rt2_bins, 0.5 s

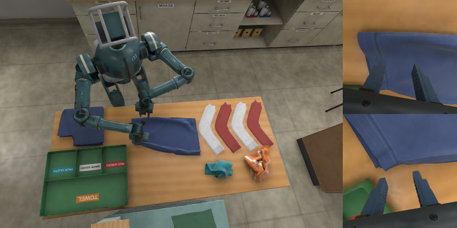R 534 -111 110, 1 0 -100, 57 82 0, 42. L 391 -10 112, 14 -11 -98, 58 82 0, 42. Base. Camera 861 -167 1323, -30 25 -92, 47 88 8

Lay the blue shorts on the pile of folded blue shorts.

0 128 128 128 128 128 128 158 128 128 128 128 128 128 159 105 64 152
